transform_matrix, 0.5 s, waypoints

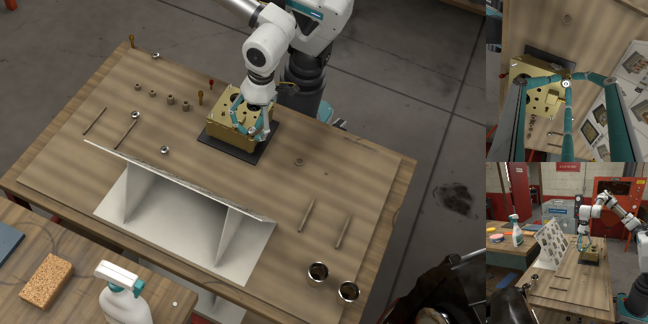R 514 63 126, 1 -1 -100, 100 -8 1, 27, tips 0 -20 200, 19 7 200, -14 12 199. Base. Camera 1302 417 1250, -51 -24 -83, -51 86 7
matrix: 0.084 0.996 0.008 0.514 0.996 -0.084 -0.005 0.063 -0.005 0.009 -1.000 0.126; gripper: 0.027; thumb: 0.000 -0.020 0.200; index: 0.019 0.007 0.200; middle: -0.014 0.012 0.199
base: 0.000 0.000 0.000

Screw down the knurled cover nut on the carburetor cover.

matrix: -0.616 0.788 0.006 0.514 0.788 0.616 0.003 0.061 -0.001 0.007 -1.000 0.126; gripper: 0.031; thumb: 0.000 -0.022 0.200; index: 0.019 0.012 0.199; middle: -0.019 0.010 0.200
base: 0.000 -0.001 0.000
